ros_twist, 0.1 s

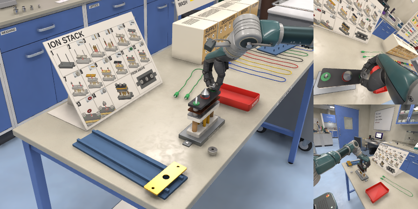R 439 -427 143, 0 1 -100, 79 -62 -1, 17, tips 15 29 124, 23 62 125, 7 61 125, -10 43 56, -22 42 51. Base. Camera 167 529 636, 38 -78 -50, -90 -44 0

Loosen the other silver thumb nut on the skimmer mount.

twist: {linear: {x: -0.003, y: 0.010, z: 0.002}, angular: {x: -0.03, y: 0.00, z: 1.67}}
gripper: {position: 0.003}
thumb: {thumb_x: 0.000, thumb_y: 0.000, thumb_z: 0.000}
index: {index_x: 0.000, index_y: 0.000, index_z: 0.000}
middle: {middle_x: 0.000, middle_y: 0.000, middle_z: 0.000}
ring: {ring_x: 0.000, ring_y: 0.000, ring_z: 0.000}
little: {little_x: 0.000, little_y: 0.000, little_z: 0.000}
cmd_vel: {linear: {x: 0.000, y: 0.000}, angular: {z: 0.00}}
